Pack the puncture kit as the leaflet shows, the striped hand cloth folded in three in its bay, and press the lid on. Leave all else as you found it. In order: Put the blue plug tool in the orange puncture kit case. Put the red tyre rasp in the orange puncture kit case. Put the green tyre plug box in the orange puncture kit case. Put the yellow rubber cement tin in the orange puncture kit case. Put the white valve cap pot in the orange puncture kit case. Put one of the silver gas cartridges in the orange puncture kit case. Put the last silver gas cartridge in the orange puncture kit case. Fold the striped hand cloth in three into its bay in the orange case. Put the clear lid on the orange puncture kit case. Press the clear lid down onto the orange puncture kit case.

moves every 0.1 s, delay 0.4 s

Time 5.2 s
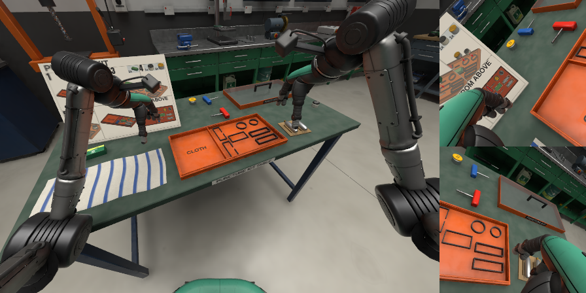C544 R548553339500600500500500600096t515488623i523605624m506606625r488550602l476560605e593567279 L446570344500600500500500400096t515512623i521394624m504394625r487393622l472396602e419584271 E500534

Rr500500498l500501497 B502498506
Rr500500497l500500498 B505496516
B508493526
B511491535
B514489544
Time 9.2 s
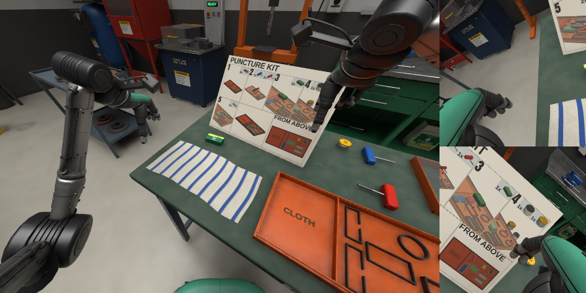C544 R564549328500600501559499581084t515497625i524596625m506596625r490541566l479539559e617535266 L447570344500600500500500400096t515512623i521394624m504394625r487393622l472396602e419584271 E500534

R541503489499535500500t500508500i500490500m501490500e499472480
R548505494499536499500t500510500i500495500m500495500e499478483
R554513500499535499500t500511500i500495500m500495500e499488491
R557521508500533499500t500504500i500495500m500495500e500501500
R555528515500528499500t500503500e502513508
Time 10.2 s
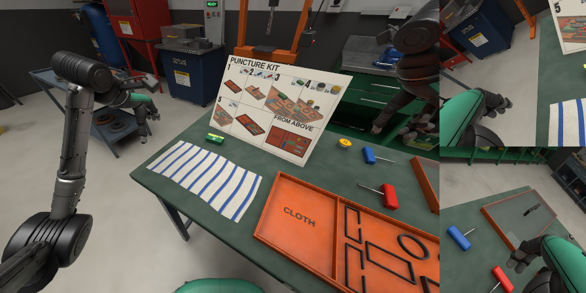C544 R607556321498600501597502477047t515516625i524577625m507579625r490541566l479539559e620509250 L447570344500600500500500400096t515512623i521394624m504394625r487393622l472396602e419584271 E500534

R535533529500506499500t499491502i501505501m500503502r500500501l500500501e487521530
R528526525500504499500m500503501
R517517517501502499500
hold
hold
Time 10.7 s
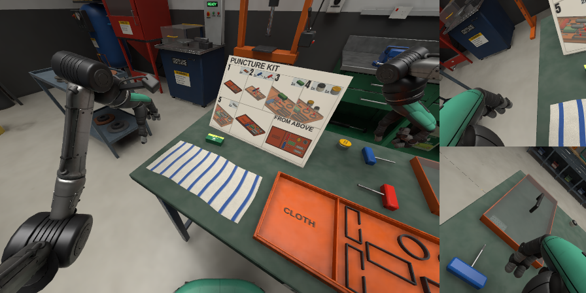C544 R631576335499600500589501455029t516527623i523571625m506572624r490540565l478539559e616516263 L447570344500600500500500400096t515512623i521394624m504394625r487393622l472396602e419584271 E500534

hold
R500500501
hold
R499503501
R498512500500497500500
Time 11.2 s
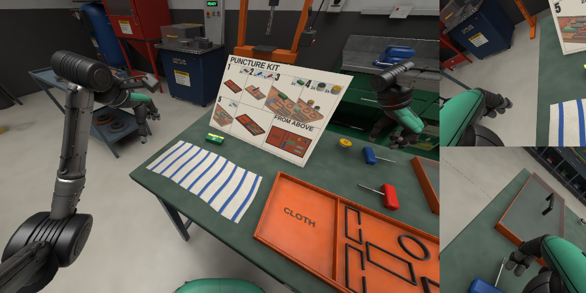C544 R639583342500600500587500451040t515520625i524575625m506575625r490540566l479539559e612521270 L447570344500600500500500400096t515512623i521394624m504394625r487393622l472396602e419584271 E500534

R498520500500495500500
R499524499499496500500
R499523500500498500500e502513500
R499519500500499500500
R500514498
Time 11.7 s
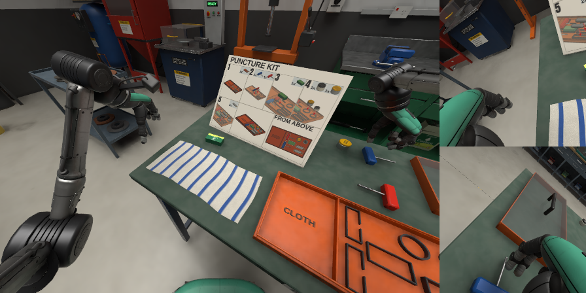C544 R639585343500600501588500453040t515520625i524575625m506575625r490540566l479539559e612522271 L447570344500600500500500400096t515512623i521394624m504394625r487393622l472396602e419584271 E500534

R500506499
hold
hold
Rt500505500i500496500m500498501
Rt500507500i500495500m500496501
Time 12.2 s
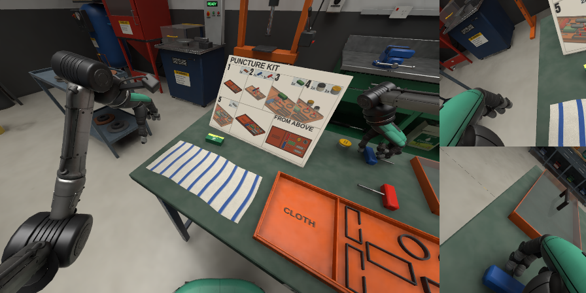C544 R638596343500600500590500456040t515520625i524575625m506574625r490540566l479539559e612527271 L447570344500600500500500400096t515512623i521394624m504394625r487393622l472396602e419584271 E500534

Ri500495500
Rt500505500i500495500m500495500
Rt500505500i500495500m500495500
R499503500t500505500i500494500m500495500
Rt500505500i499500500m500495500
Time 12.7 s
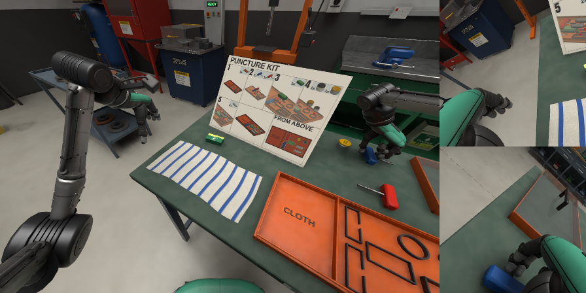C544 R638596343501600500590499456033t515525625i524571625m507573625r490540566l479539559e613527271 L447570344500600500500500400096t515512623i521394624m504394625r487393622l472396602e419584271 E500534

Rt500502500m500495500
Rt500499499
Rm499495500
Rm499495500
Rt500499500m500495500
Rt500498500m500495500
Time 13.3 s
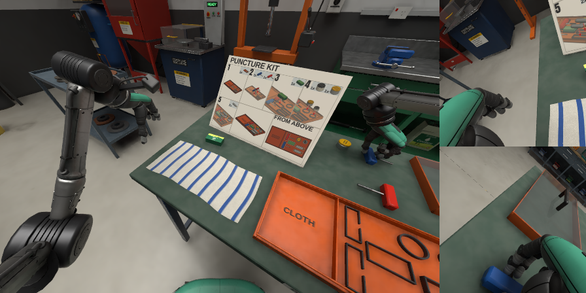C544 R639596343501600500590499456024t515530625i524568626m507571625r490540566l479539559e613527271 L447570344500600500500500400096t515512623i521394624m504394625r487393622l472396602e419584271 E500534

hold
R499501501m500496500
R499494501m500499501
R499484501t501510498i500493499m500496499r500500499l500500499
R500476501t502521494i499488497m500492496r500500497l500500497
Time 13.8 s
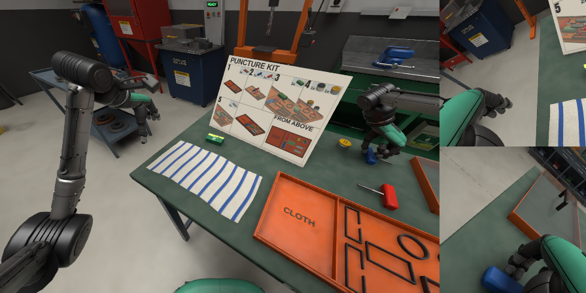C544 R638596343501600500590499456024t515529624i523568626m506567625r490540566l479539559e613527271 L447570344500600500500500400096t515512623i521394624m504394625r487393622l472396602e419584271 E500534

R499474500t502521493i499488496m500491496l501500497
R499476500t502517494i499491497m499491497r500500497l501501497
R499481501t499489505i501502502m500501503r500500503l500500503
R500489501t499488506i501503503m500502504
Rt499492505i501501502m501501503
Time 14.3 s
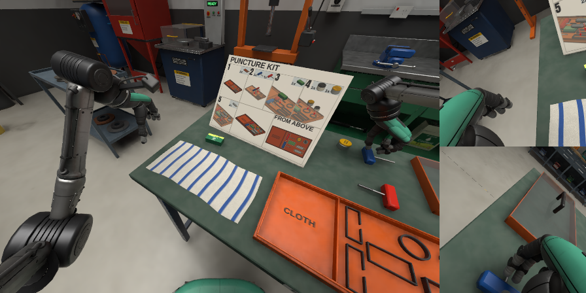C544 R638590343500600500590500456010t516536622i523562625m506561624r490540565l478539558e613525270 L447570344500600500500500400096t515512623i521394624m504394625r487393622l472396602e419584271 E500534

Rt499501502i500497501m500497501
Rt500505500i500495500m500495500
Rt500496500i500502500m500504500
Rt500488500i500510500m500511500
Rt500483500i500516500m500517500
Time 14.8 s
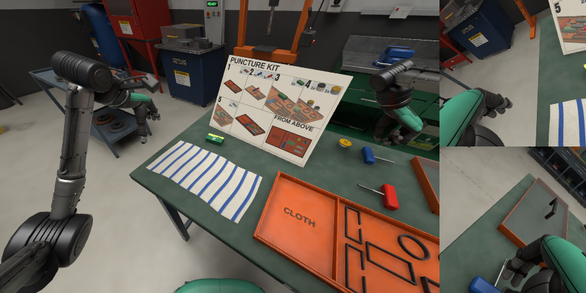C544 R638582343500600500590500456007t515536624i524559625m506558625r490540566l478539560e613523269 L447570344500600500500500400096t515512623i521394624m504394625r487393622l472396602e419584271 E500534

Rt500485500i500515500m500515500
hold
Ri500504500
hold
hold
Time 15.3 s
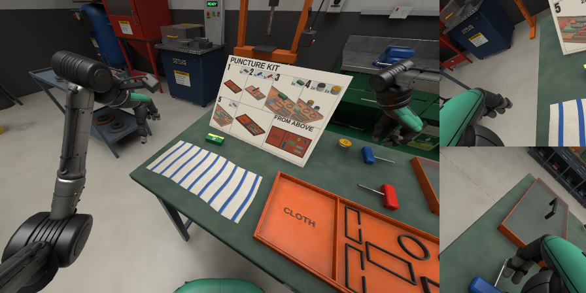C544 R638582343500600500590500456021t515529625i524565626m506565625r490540566l478539560e613523269 L447570344500600500500500400096t515512623i521394624m504394625r487393622l472396602e419584271 E500534

hold
hold
R500510499500501500500
R500521497501502500500
R499527497e500505502
R499526497500501500500e499505502
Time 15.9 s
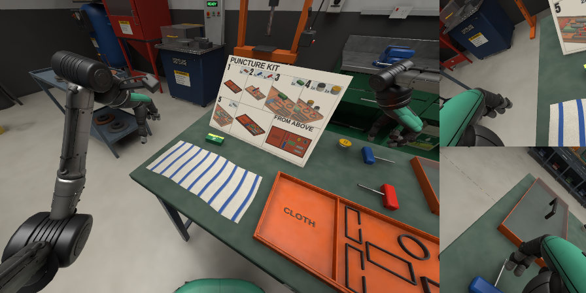C544 R638582343500600500590500456040t515520625i524574626m506574625r490540566l478539560e613523269 L447570344500600500500500400096t515512623i521394624m504394625r487393622l472396602e419584271 E500534

R499521499
R500516499
R500508500
hold
hold
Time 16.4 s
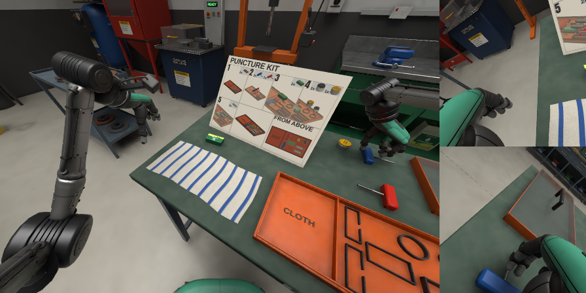C544 R637594342500600500589500454040t515520625i524574626m506574625r490540566l478539560e613525270 L447570344500600500500500400096t515512623i521394624m504394625r487393622l472396602e419584271 E500534

R500500500t500505500i500497500m500497500
Rt500507500i500494500m500495500
Rm500495500
Rt500505500i500494500m500495500
Rt500505500i500494500m500495500
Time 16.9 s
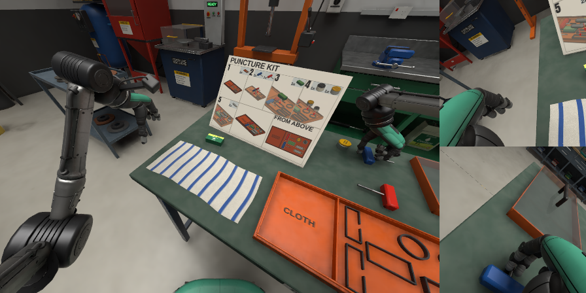C544 R637597342500600500589500454040t515520625i524574626m506574625r490540566l478539560e613527271 L447570344500600500500500400096t515512623i521394624m504394625r487393622l472396602e419584271 E500534

Rt500505500i500494500m500495500
Rt500500499i500494500m500495500
Ri500499500m500495500
Rt500508498i499496498m500498499
Rt502521494i499492497m500495497r500500497l501500498
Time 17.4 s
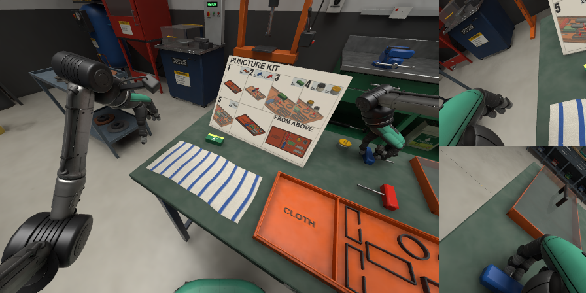C544 R638597342500600500589500454023t515528625i524565626m506567625r490540566l478539560e613527271 L447570344500600500500500400096t515512623i521394624m504394625r487393622l472396602e419584271 E500534

Rt503531490i498486496m500490495
R500498499t504531488i498484495m499487494r500500497l501500497
R500491500m499486494r500500497l501500497
R499483501t503529489i497483494
R498477501r500500497l500500498
